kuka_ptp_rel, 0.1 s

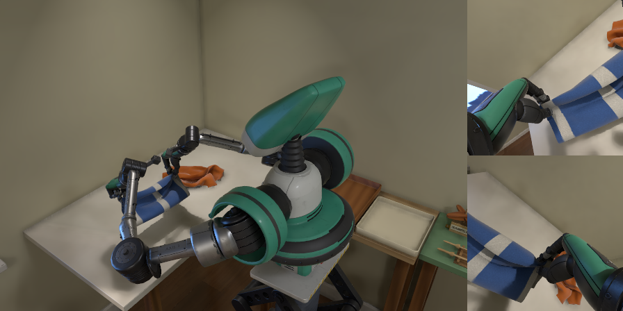R joints 63 24 -52 92 31 -87 47, 590 -77 181, 1 -1 -100, 100 0 1, 3, tips 16 32 125, 25 48 125, 5 51 125, -10 43 56, -22 42 50. L joints 67 41 -56 97 44 -78 43, 587 156 187, 1 0 -100, -100 6 -1, 3, tips 15 -37 126, 23 -55 126, 7 -55 125, -10 -43 56, -22 -41 51. Torso joints 275. Base. Camera -424 848 1072, 52 -68 -51, -79 -61 0

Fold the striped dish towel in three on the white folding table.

R: PTP_REL {A1 -2.38, A2 2.97, A3 0.47, A4 8.79, A5 -0.55, A6 -3.77, A7 2.99}
R: GRIP(0.0)
L: PTP_REL {A1 -2.11, A2 3.97, A3 0.92, A4 8.38, A5 -0.28, A6 -2.31, A7 3.29}
L: GRIP(0.0)
SET_base({forward 0.3, left 0.0, turn_left 0.00})
